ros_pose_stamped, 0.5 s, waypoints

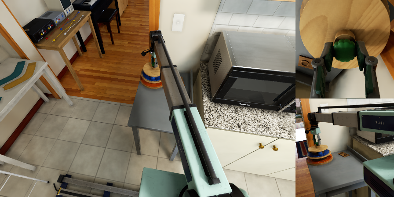R 914 278 163, 0 0 -100, 79 61 0, 38. Camera 28 182 895, 59 10 -80, 17 -99 0
pose: {position: {x: 0.9144, y: 0.2781, z: 0.1625}, orientation: {x: -0.443, y: -0.896, z: 0.001, w: 0.002}}
gripper: {position: 0.0377}

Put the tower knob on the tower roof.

pose: {position: {x: 0.9153, y: 0.2772, z: 0.1615}, orientation: {x: -0.689, y: -0.725, z: 0.000, w: 0.002}}
gripper: {position: 0.0279}
